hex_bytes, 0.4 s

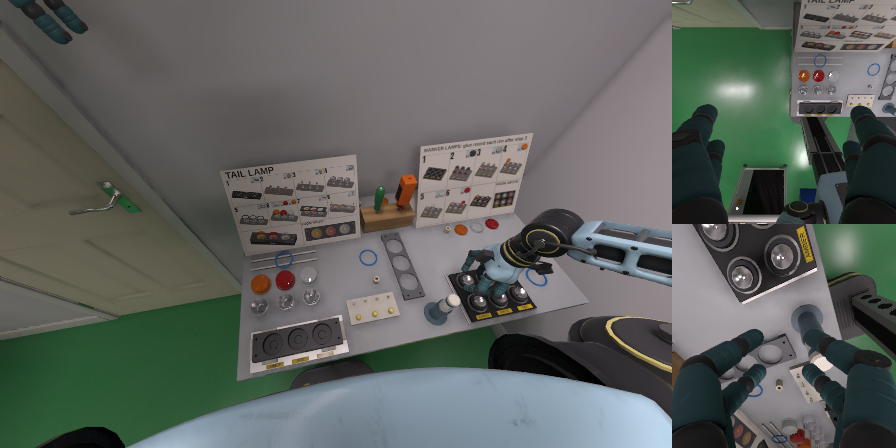R 349 540 219, -9 100 2, -21 0 -98, 34, tips 19 -25 131, 19 25 131, -19 25 131, -19 -25 131. L -360 68 305, 0 100 0, 98 0 18, 112, tips 19 66 131, 19 -66 131, -19 -66 131, -19 66 131. Base. Head -10 54. Camera 714, 0 81 59, 100 0 0

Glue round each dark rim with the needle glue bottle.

69895383872976C226B20800800800800800800800800800800800800800800800800800800000800800800800800800800800800800800800800800800800800
